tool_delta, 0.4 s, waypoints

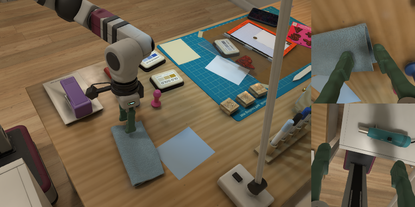R -277 314 160, 0 100 0, -82 0 -57, 100. L -30 564 427, 6 99 -13, -41 14 90, 35. Camera 1357, 7 75 66, 100 -9 0

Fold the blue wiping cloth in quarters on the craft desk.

R500500500 L499501522500500501492
